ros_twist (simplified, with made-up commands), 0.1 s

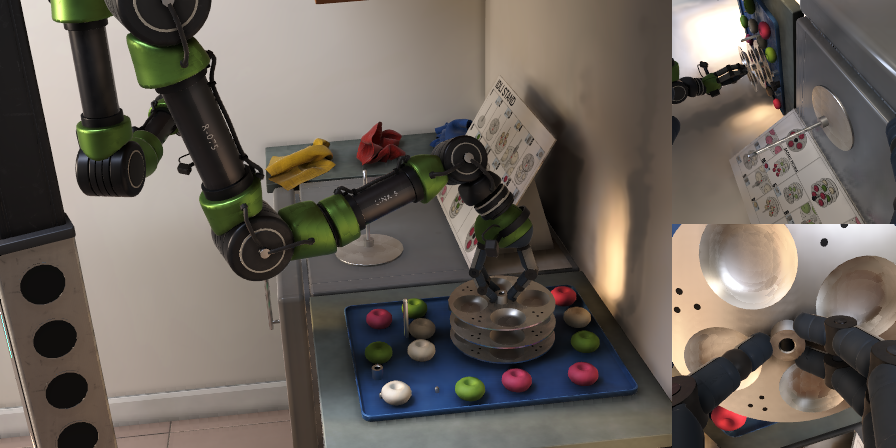R 561 -301 948, 0 0 -100, -71 70 0, 12, tips 0 -15 145, 12 14 147, -12 14 146. L 345 298 986, 18 -92 -35, 30 39 -87, 126, tips 0 75 145, 12 -74 147, -12 -74 147. Base. Camera -230 -1378 1704, 38 82 -42, 89 -45 -7

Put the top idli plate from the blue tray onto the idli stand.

right_twist: {linear: {x: 0.009, y: 0.001, z: 0.057}, angular: {x: 0.00, y: 0.00, z: 0.00}}
right_gripper: {position: 0.000}
right_thumb: {thumb_x: 0.000, thumb_y: 0.000, thumb_z: 0.000}
right_index: {index_x: 0.000, index_y: 0.000, index_z: 0.000}
right_middle: {middle_x: 0.000, middle_y: 0.000, middle_z: 0.000}
left_twist: {linear: {x: 0.000, y: 0.000, z: 0.000}, angular: {x: 0.00, y: 0.00, z: 0.00}}
left_gripper: {position: 0.126}
left_thumb: {thumb_x: 0.000, thumb_y: 0.000, thumb_z: 0.000}
left_index: {index_x: 0.000, index_y: 0.000, index_z: 0.000}
left_middle: {middle_x: 0.000, middle_y: 0.000, middle_z: 0.000}
cmd_vel: {linear: {x: 0.000, y: 0.000}, angular: {z: 0.00}}
